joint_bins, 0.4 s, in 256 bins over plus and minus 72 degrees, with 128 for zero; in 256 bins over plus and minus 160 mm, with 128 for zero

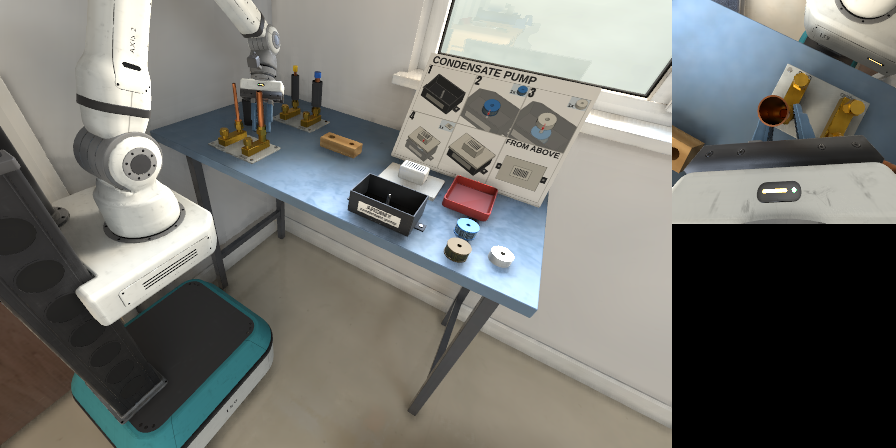R joints -4 17 116 -15 75 -21, 416 -30 863, -42 -28 -87, -55 84 -1, 27. Torso joints 335. Camera -177 -624 1222, 67 36 -64, 54 -84 9

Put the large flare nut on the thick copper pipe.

128 128 129 128 127 128 55 128
